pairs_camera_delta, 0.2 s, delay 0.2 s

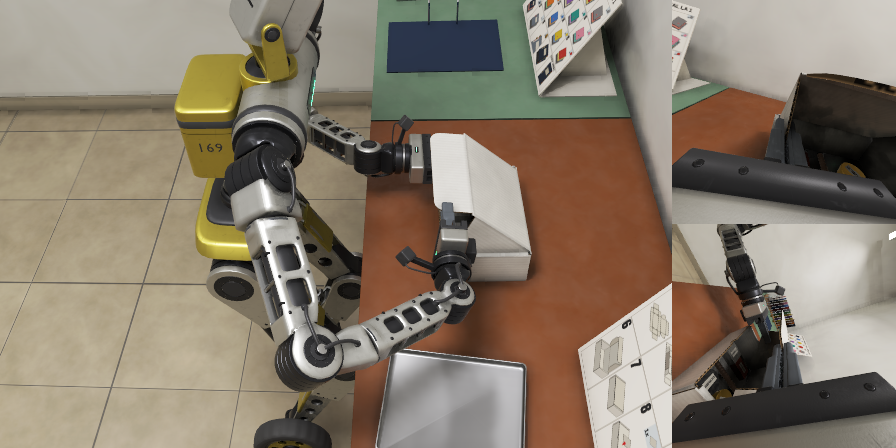R 207 -25 1393, 5 -74 67, 3 -67 -74, 2. L 277 -139 1593, 100 2 -2, -3 72 -69, 2. Base. Camera 1221, -7 -67 -74

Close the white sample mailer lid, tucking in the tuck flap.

R: position x=+2 y=+7 z=+7 rotation rx=-0.6 ry=+9.9 rz=-8.9 grip=-2 | L: position x=+1 y=+1 z=+1 rotation rx=-0.5 ry=-0.3 rz=+0.4 grip=-2 | base forward=+0 left=+0 turn_left=+0.0
